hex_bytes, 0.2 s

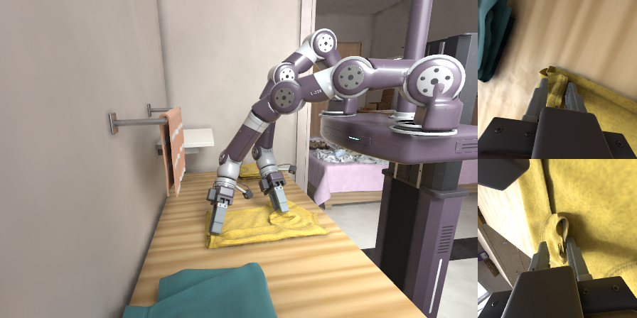R 133 392 776, 23 75 -62, -25 66 70, 30. L -81 398 677, -22 79 -57, -31 50 81, 30. Base. Camera 1212, -1 26 96, 100 3 0

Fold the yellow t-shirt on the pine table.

7F28357BF7E8804802AEB7F78667CE7467E381AAD0800800800
